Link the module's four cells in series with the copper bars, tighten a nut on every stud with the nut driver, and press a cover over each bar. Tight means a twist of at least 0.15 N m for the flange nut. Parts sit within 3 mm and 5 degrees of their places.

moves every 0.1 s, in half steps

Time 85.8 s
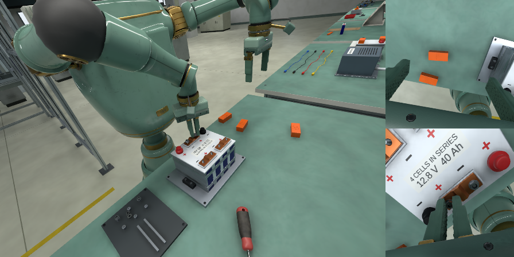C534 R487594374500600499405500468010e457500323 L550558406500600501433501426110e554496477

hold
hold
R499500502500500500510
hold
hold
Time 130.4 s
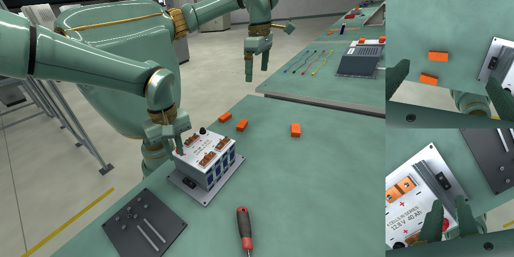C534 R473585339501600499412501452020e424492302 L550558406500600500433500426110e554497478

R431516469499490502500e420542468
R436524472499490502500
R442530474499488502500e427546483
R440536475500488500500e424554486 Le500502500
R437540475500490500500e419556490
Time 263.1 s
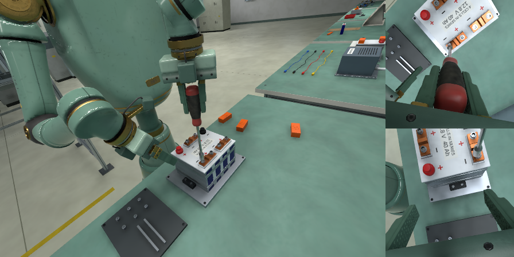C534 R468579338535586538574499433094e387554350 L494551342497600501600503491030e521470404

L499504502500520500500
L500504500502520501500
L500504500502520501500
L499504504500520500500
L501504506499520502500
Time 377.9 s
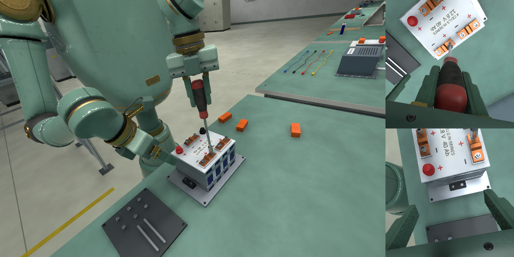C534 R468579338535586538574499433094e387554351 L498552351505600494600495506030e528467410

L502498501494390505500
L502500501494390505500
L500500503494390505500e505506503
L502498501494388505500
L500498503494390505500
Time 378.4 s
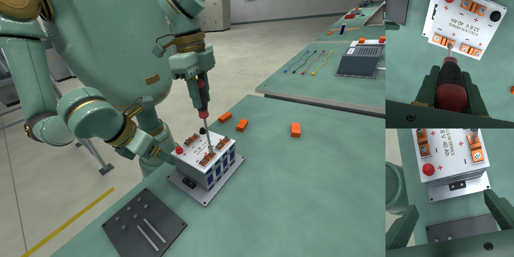C534 R468579338535586538574499433094e387553351 L498551351506600494549502587030e529469411

L503500507493390507500
L504498505493390507500
L499498504494390505500
L497500505494390505500
L497500505494392505500
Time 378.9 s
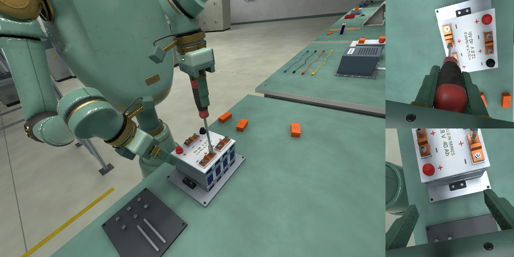C534 R468579338535586538574499433094e387553351 L499552352507600494454509588030e532473413

L499498502495408507500
L499498502497428505500
L502498501498460503500e500500500
Re500504497 L500500503499486502500
hold
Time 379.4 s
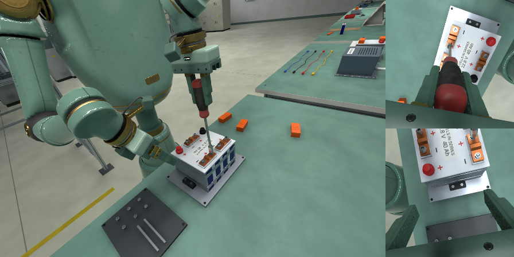C534 R468579338535586538574499433094e388553351 L499552352506600494421508560030e533475414

L499500502
hold
hold
hold
L499500502
L497502500
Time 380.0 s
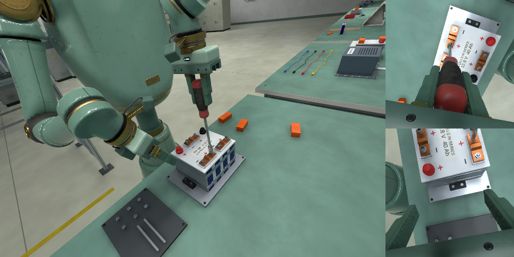C534 R468579338535586538574499433094e387554351 L499552352506600495421508561030e533476414

hold
L500502500
hold
L503502500
hold
L501502498500504497500
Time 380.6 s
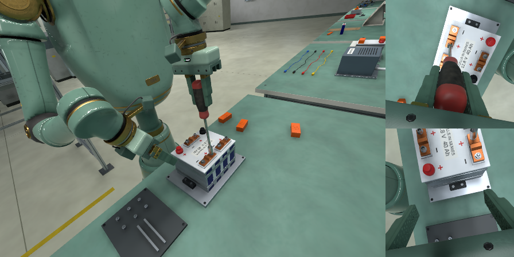C534 R468579338535586538574499433094e387554351 L499552352505600495421508561030e533476414

L503502500500514497500
L504502498500526497500
L503500495502538497500
L502500497502550494500
L500500497502562494500
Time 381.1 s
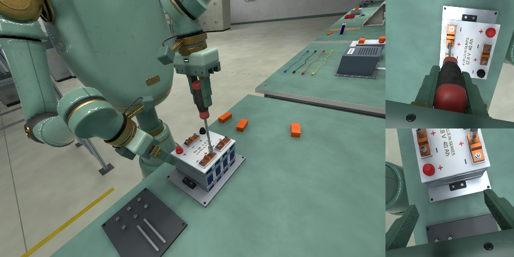C534 R468579338535586538574499433094e387554351 L499552352506600495440507580030e532475413

L501500498502576494500
L502500497503594495500
L500500497505608493500
L500500497505614493500
L500500497505616493500
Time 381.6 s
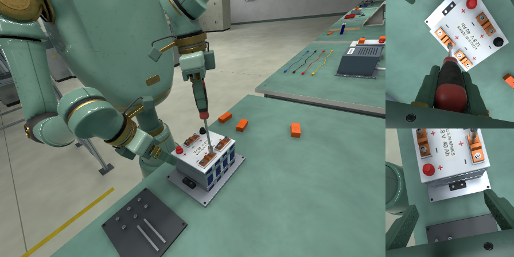C534 R468579338535586538574499433094e387554351 L499552351505600495521504598030e531471412

L498500499505616493500
L497502498505614493500
L497502498505614493500
L497500498505614493500
L497500500505616493500
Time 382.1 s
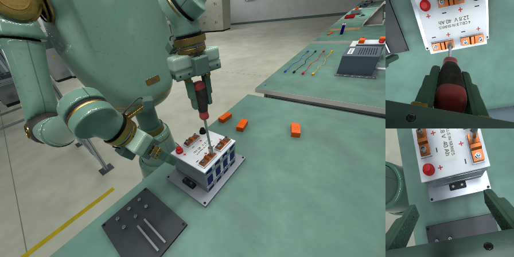C534 R468579338535586538574499433094e387554351 L498553351505600495595497531030e529468410

L497498500505614493500
L496500502505614493500
L494502501506616492500
L496502499507614493500
L499502502506614495500
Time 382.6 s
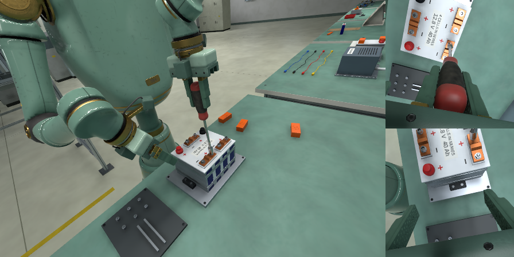C534 R468579338535586538574499433094e387554351 L497553351506600496575493434030e526465409

L499502502506616495500
L499500502506616495500
L500498503506614495500
L499500504505614493500
L499500504505614493500
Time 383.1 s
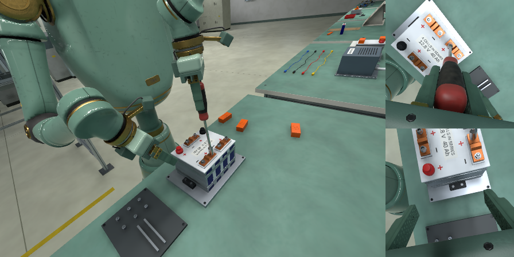C534 R468579338535586538574499433094e387554351 L497553352506600496482497402030e526464409

L502502501506614495500
L503502502506616495500
L503502500506606495500
L502502501503588495500
L502500501502560497500
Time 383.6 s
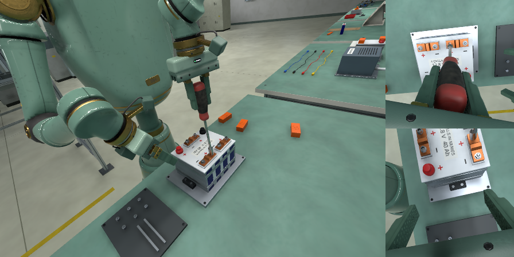C534 R468579338535586538574499433094e387554351 L498553353506600496409504458030e525462409

L500500500501528498500
hold
hold
hold
L502494501499492502500
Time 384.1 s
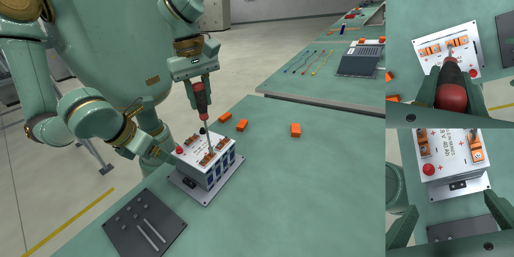C534 R468579338535586538574499433094e387554351 L498553352507600496405505469030e525462409

L499492502497486500500
L500490503497488500500
L496492502498492499500
L498494499499472502500
L498498499498446503500
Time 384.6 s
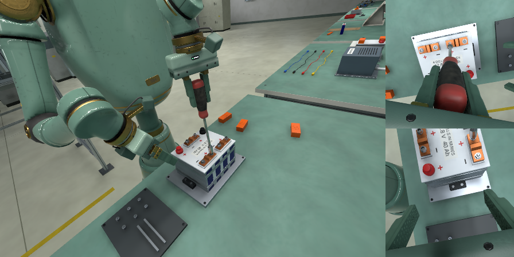C534 R468579338535586538574499433094e387554351 L498552353507600495408504460030e526461410

L496500499495420504500
L497498500494402505500
L497498500493392507500
L498498499493390507500
L497498498494392505500
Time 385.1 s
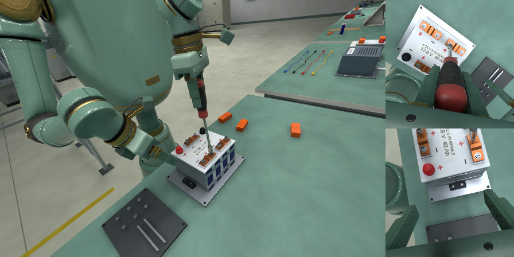C534 R468579338535586538574499433094e387554351 L497552353506600495475497403030e526462410

L497498498494390505500
L498500496494392505500
L500500497494390505500
L503498500493390507500
L503498502491390506500
